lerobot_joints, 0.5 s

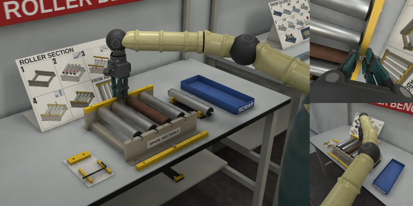R joints 105 -17 80 43 -70 -91 -43, 818 361 108, 0 0 -100, 98 21 0, 15. Torso joints 505. Camera -443 852 783, 78 -41 -47, -46 -89 -1
{"j1.pos": 104.8, "j2.pos": -17.1, "j3.pos": 79.8, "j4.pos": 43.1, "j5.pos": -69.8, "j6.pos": -90.5, "j7.pos": -42.9, "grip.pos": 14, "t1.pos": 505.5}

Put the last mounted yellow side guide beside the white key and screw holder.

{"j1.pos": 105.9, "j2.pos": -17.3, "j3.pos": 80.0, "j4.pos": 42.6, "j5.pos": -68.9, "j6.pos": -91.4, "j7.pos": -43.3, "grip.pos": 0, "t1.pos": 505.6}
